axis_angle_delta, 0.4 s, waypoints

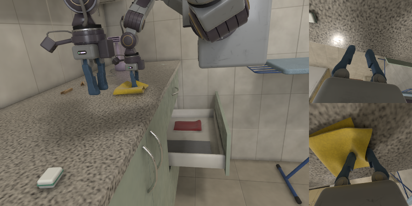R 343 -123 921, 0 -4 -100, 1 -100 4, 23. L 297 269 1015, 0 0 -100, 0 -100 0, 25. Base. Camera 72 664 1115, 23 -92 -33, -97 -21 -9

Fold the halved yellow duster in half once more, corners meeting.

right position: 0.0 1.1 0.0; rotation: 0.92 -0.38 -0.04 0.4; gripper: 0.7
left position: 0.0 0.0 0.0
base: 0.0 0.0 0.0
